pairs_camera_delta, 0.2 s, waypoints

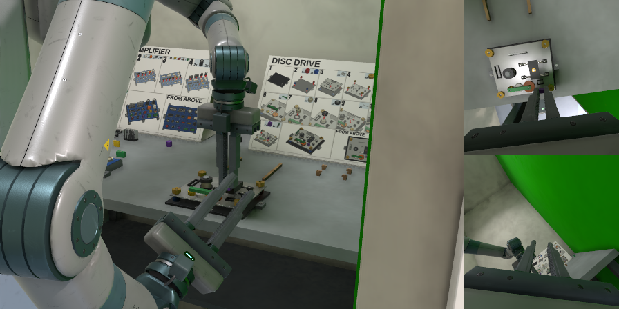R 9 58 915, 54 -66 53, 71 69 13, 30. L -9 58 1217, -1 95 31, 91 14 -40, 13. Base. Camera 512, 1 -95 -31

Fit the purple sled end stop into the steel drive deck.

R: position x=+0 y=+0 z=+0 rotation rx=-0.1 ry=+0.0 rz=+0.0 | L: position x=-2 y=+2 z=+2 rotation rx=+0.0 ry=+0.0 rz=+0.1 grip=-13 | base forward=+0 left=+0 turn_left=+0.0
